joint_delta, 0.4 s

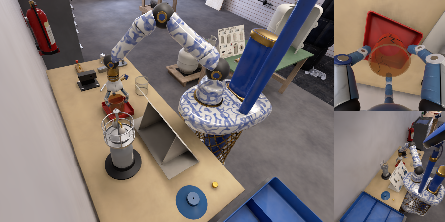R joints 42 51 17 91 -20 40 -106, 504 -256 101, 1 0 -100, 0 100 0, 93, tips 0 -54 147, 48 26 146, -48 26 147. Torso joints 593. Base. Camera 616 558 839, -35 -61 -71, -91 40 10

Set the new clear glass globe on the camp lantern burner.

R500500500500500500500515t500493500i505505500m494504500 B500500500
